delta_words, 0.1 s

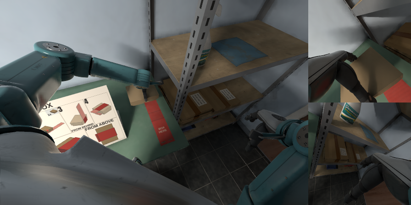R 321 397 165, 0 100 0, 42 0 91, 96, tips 15 -12 123, 21 106 124, 4 106 125. L -71 548 481, 1 100 1, 35 1 -94, 96, tips 15 23 117, 21 -114 119, 4 -113 122. Base. Head 25 54. Camera 651, 0 81 59, 100 0 0

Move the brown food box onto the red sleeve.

R right 0 L right 25 down 3 near 51 tipnear 1t498496501i500516505m500505501 B500500500
